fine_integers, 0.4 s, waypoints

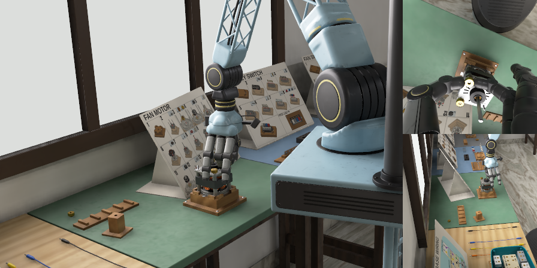R 488 -288 920, 0 0 -100, -2 100 0, 16, tips 0 -22 158, 30 97 175, 0 17 160, -30 97 175. Base. Camera -184 1257 1524, 42 -86 -29, -90 -42 -6
48835,-28832,92029,-372,31373,14,1626,0,-2218,15751,3034,9688,17513,0,1738,16043,-3034,9694,17514,0,0,0

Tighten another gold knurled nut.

48798,-28843,92023,-379,31366,7,2658,0,-2728,15653,3034,10054,17337,0,2211,15937,-3034,10060,17338,-3,-1,3
